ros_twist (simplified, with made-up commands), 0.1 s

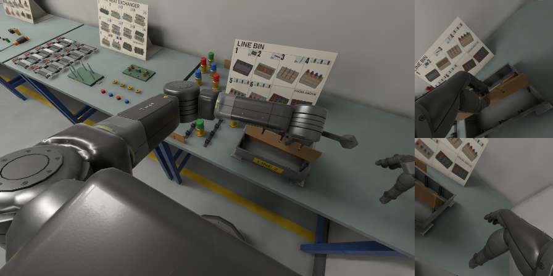R 426 -329 1025, 0 0 -100, 100 1 0, 96, tips 15 -12 123, 21 106 124, 4 106 125, -13 107 122, -28 104 102. L 459 -68 998, -1 0 -100, -100 0 1, 1, tips 15 -38 124, 24 -53 126, 7 -54 125, -10 -41 59, -22 -41 53. Base. Head 28 56. Camera 55 30 1475, 49 26 -83, 47 -88 0

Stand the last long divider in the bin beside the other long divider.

right_twist: {linear: {x: 0.000, y: 0.000, z: 0.000}, angular: {x: 0.00, y: 0.00, z: 0.00}}
right_gripper: {position: 0.096}
right_thumb: {thumb_x: 0.000, thumb_y: 0.000, thumb_z: 0.000}
right_index: {index_x: 0.000, index_y: 0.000, index_z: 0.000}
right_middle: {middle_x: 0.000, middle_y: 0.000, middle_z: 0.000}
right_ring: {ring_x: 0.000, ring_y: 0.000, ring_z: 0.000}
right_little: {little_x: 0.000, little_y: 0.000, little_z: 0.000}
left_twist: {linear: {x: -0.001, y: -0.002, z: -0.011}, angular: {x: 0.04, y: -0.07, z: 0.09}}
left_gripper: {position: 0.000}
left_thumb: {thumb_x: 0.000, thumb_y: 0.000, thumb_z: 0.000}
left_index: {index_x: 0.000, index_y: 0.000, index_z: 0.000}
left_middle: {middle_x: 0.000, middle_y: 0.000, middle_z: 0.000}
left_ring: {ring_x: 0.000, ring_y: 0.000, ring_z: 0.000}
left_little: {little_x: 0.000, little_y: 0.000, little_z: 0.000}
cmd_vel: {linear: {x: 0.000, y: 0.000}, angular: {z: 0.00}}
head: {pan: 0.00, tilt: 0.00}
